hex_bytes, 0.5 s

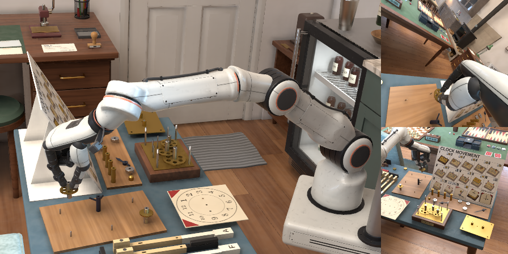R -247 800 1263, -1 99 15, -95 -5 30, 0, tips 21 52 177, 23 80 179, 9 63 92, -15 60 81, -31 59 74. Base. Camera 913, 3 45 89, 100 -7 0

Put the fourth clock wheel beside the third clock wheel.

4004DA5938777D5B4CFFF800800800800800800800800800800800800800800800800800800
